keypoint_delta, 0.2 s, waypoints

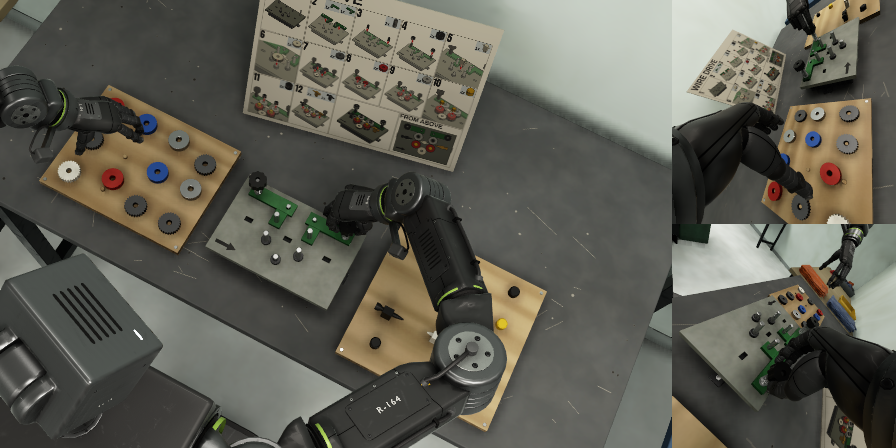R 120 1302 495, 0 100 0, -96 0 30, 24, tips 13 19 105, 20 55 105, 5 56 106, -8 34 55, -18 33 50. L -283 1252 614, 0 100 0, -95 0 -30, 81, tips 13 10 103, 18 -89 104, 3 -90 105, -11 -90 102, -24 -88 86. Base. Camera 1396, 7 93 36, 100 -8 0

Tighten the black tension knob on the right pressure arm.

R500501500484499505516499495t503534485i498488495m499486492r500500497l500500499 L501500500t500500500i500500500m500500500l500500500 B500500500
